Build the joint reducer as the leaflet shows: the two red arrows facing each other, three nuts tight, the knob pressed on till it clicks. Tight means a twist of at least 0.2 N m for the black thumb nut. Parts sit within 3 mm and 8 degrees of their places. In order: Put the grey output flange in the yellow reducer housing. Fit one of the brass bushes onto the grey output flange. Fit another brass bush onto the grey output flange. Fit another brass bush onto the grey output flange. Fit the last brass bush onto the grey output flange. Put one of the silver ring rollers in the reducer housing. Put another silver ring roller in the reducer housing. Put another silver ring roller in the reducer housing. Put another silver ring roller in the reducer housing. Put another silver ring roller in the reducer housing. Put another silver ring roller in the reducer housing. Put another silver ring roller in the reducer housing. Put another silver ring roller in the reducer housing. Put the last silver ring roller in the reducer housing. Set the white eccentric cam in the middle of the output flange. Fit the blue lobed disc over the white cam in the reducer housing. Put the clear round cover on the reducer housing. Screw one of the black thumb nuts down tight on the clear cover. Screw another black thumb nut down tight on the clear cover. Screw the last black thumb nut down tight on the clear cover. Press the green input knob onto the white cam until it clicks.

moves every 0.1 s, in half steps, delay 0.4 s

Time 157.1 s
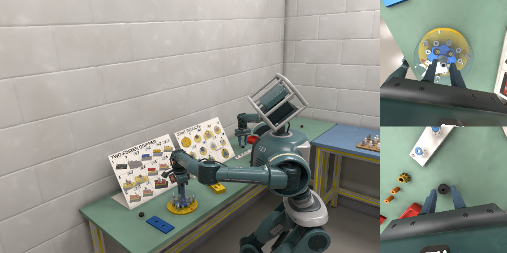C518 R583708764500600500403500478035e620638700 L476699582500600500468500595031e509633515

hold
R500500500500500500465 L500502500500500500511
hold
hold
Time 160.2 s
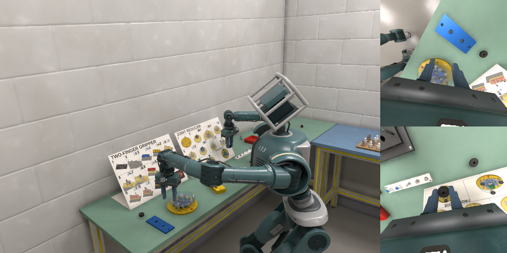C518 R550686704500600501428501430026e625636698 L463687555500600500405500532042e512626497

R438500392498472500500 L481500467500466500500
R440500390498470500500 L485500471500474500500
R440502390498470500500 L489500478500480500500
R438502392500472500500 L493500486500486500500
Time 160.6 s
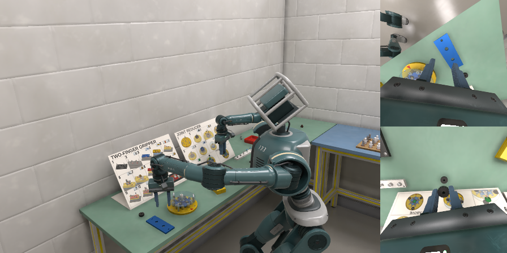C518 R537686679500600501446501416026e608637703 L456687543500600500400500492042e513626492

R438500392500472502500
R438500392498472502500e378506451
R438500392498472502500e381500437
R440500392500470500500 L500500500e500496502
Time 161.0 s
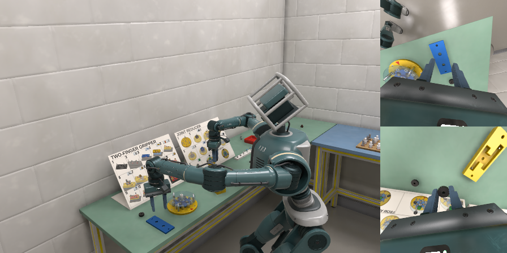C518 R523686655501600500466500406026e580641703 L453687536500600500405500470042e513626491

R440500392500470500500
R438500390498472502500
R438502390498472502500
R438500392500470502500
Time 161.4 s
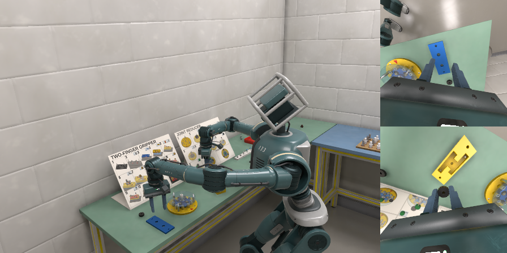C518 R510686630500600500487500401026e552643692 L453687536500600500405500468042e513627490

R438500392500470502500
R438500394498472502500
R444500406498474500500
R451500420500478502500
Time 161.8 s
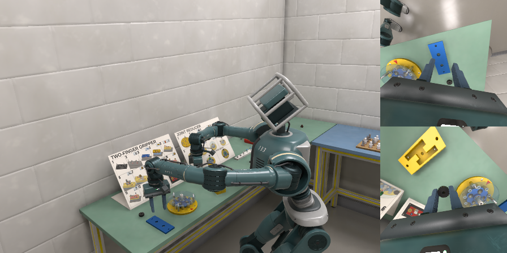C518 R497686606500600500509500400026e531643672 L453687536500600500405500468042e513626491

R464500441500484502500
R477500463498490502500
R487500484
hold
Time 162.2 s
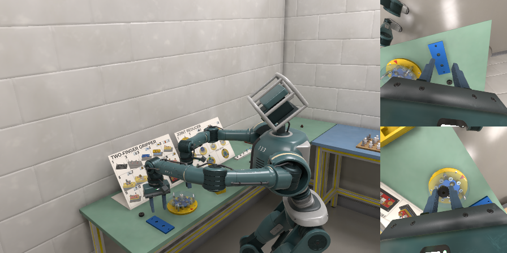C518 R484686582501600500531500405026e520642648 L452687536500600500405500468042e513626491

R498500502500500500500
hold
B500500499
B502504493
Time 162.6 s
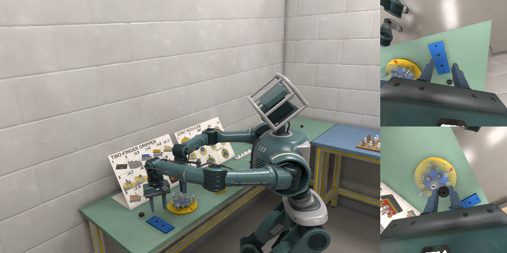C518 R479686573500600500539500408026e517641637 L453687536500600500405500468042e513626491

R500500500 B506510482
B511517470
B515523459
B517528451
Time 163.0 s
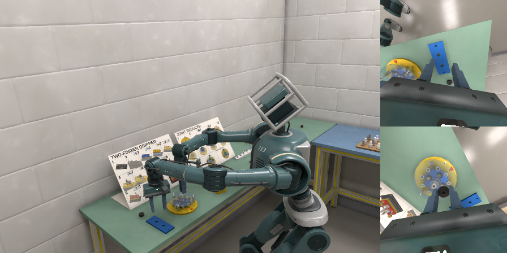C518 R479686573500600500539500408026e517641637 L452687536500600500405500468042e513626491

B519530447
B520531445
B520530446
B518528450
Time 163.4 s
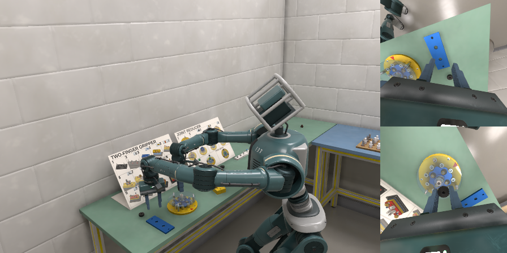C518 R475686577500600500530500405026e519641638 L445687542500600500403500476042e502626492

B515524457
B512518467
B508512478
hold
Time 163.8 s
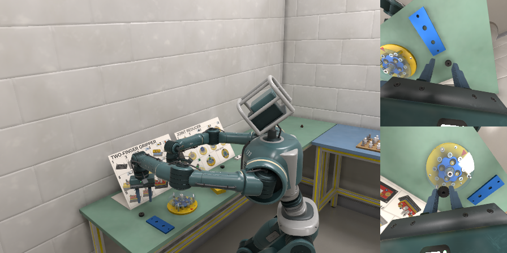C518 R468686586500600500514500401026e521641639 L433687556500600500400500493042e480626498

hold
hold
hold
hold
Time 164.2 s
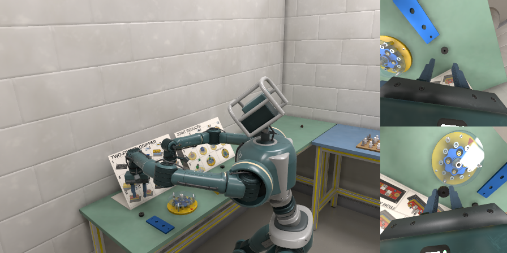C518 R464686592500600500503500400026e523641639 L426687567500600500400500504042e467626503

hold
hold
R528500491500486500500
R559500480500470500500
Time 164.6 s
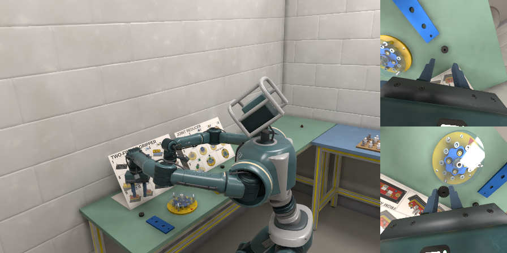C518 R464686592500600500503500400026e523641639 L427687567500600500400500504042e467626503

R579504475500460500500
R587508473500454498500
R583518473500456496500
R571528477498464498500
R544536486498478498500
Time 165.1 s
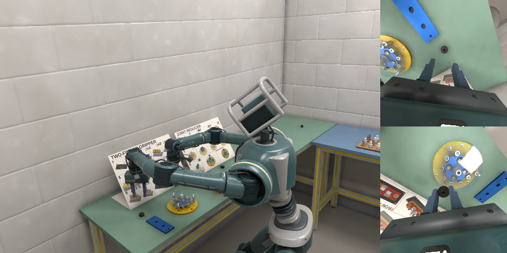C518 R471686590499600500515500401026e525641642 L426687567500600500400500504042e467626503

R518538495500490498500
R504524498
hold
hold
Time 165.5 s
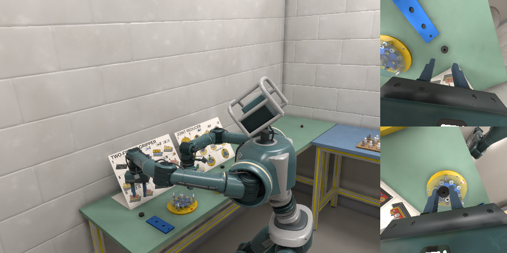C518 R488689585499600500545500411026e529644648 L426687567500600500400500504042e467626503

hold
hold
hold
hold
R500502500
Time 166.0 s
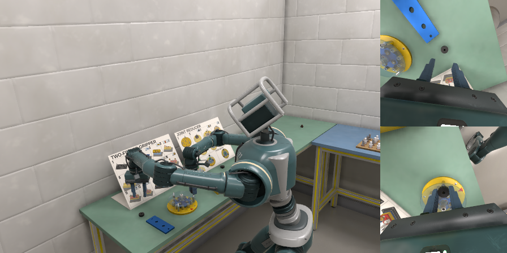C518 R490695584500600500548500413026e530647648 L426687567500600500400500504042e467626503

R500506500
R502510500
R500512500
R500512500
R500510500
R500506500
hold
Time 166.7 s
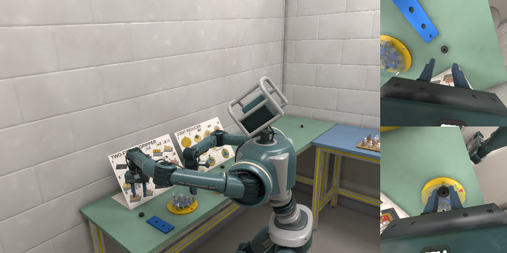C518 R490696584500600500548500413026e530647648 L426687567500600500400500504042e467626503

hold
R500504500500520500500
R500504500500544500500
R500504500500574500500
R500504500500602500500
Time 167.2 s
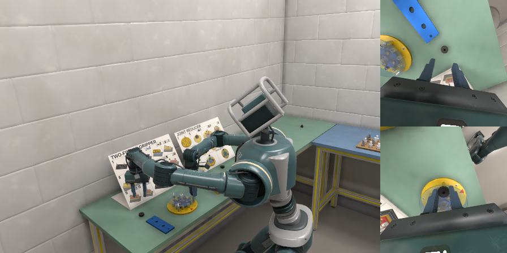C518 R490698584500600500548500413026e530648648 L427687567500600500400500504042e467626503

R500504498500614502500
R500504498500616502500
R500504498500616500500
R500504498500616500500
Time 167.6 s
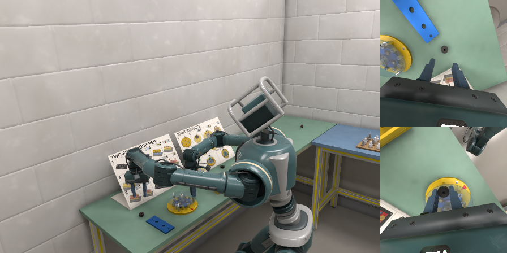C518 R490698584500600500518500402026e530649648 L427687567500600500400500504042e467626503

R500504498500616500500
R500504498500616500500
R500504498500616500500
R500504498500616500500
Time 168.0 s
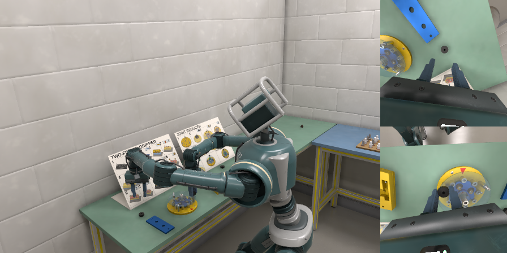C518 R490698584500600500436500423026e530651648 L427687567500600500400500504042e467626503

R500504498502616500500
R500504498502616500500
R500504498500616502500e500498500
R500504498500616502500
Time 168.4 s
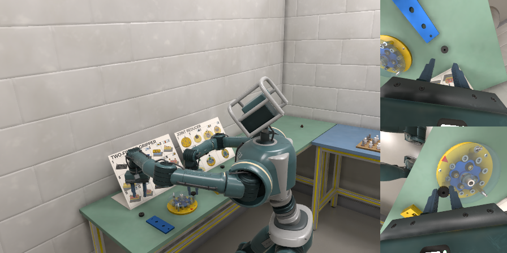C518 R490698584500600500400500500026e531653648 L427687567500600500400500504042e467626503

R500504498500616500500
R500504498502616500500
R500504498502616500500
R500504498500616502500e498492500
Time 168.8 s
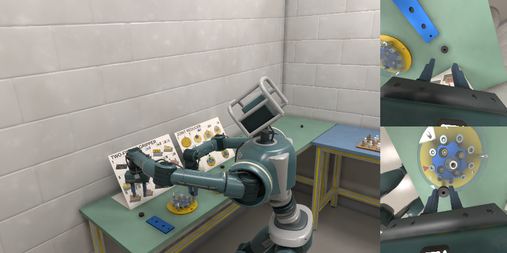C518 R490698584500600500436500577026e531654648 L427687567500600500400500504042e467626503

R500504498500616502500e498482504
R500504498500616500500
R500504498500616500500
R500504498500616500500
